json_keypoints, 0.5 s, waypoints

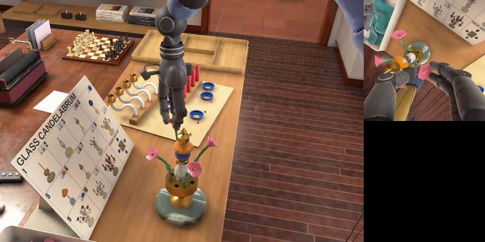R 591 -503 264, 3 16 -99, -15 -98 -16, 20, tips 0 -22 176, 15 20 178, -15 21 178. Base. Camera 961 223 861, -38 -71 -59, -89 46 3
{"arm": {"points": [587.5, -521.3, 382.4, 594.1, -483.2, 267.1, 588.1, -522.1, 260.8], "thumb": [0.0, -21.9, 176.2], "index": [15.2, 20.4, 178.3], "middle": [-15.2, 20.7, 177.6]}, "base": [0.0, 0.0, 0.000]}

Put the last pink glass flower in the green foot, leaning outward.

{"arm": {"points": [587.9, -519.7, 373.9, 593.4, -489.3, 257.3, 589.4, -514.0, 253.4], "thumb": [0.0, -10.6, 172.1], "index": [15.2, 10.1, 174.9], "middle": [-15.2, 12.8, 174.8]}}
